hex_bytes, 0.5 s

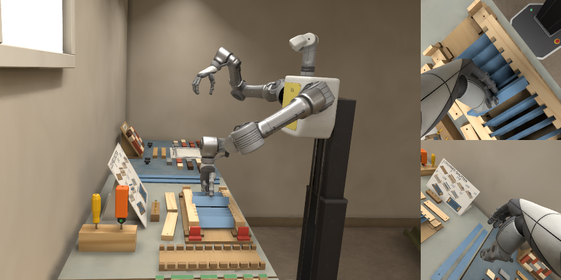R -27 109 2003, 0 100 -1, -94 0 -34, 62, tips 12 12 134, 25 90 136, 6 89 136, -11 90 131. L 36 550 1565, 8 71 -70, 8 -70 -71, 7, tips 16 -38 134, 26 -61 136, 7 -61 136, -12 -47 60. Base. Camera 1475, 1 18 98, 100 -6 0

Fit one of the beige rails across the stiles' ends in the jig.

8008008008008008006788008008008008008008008008008008008007DF8FA67283C82D7B9A497DA8CF80080172780280171C80380E83186B800800800
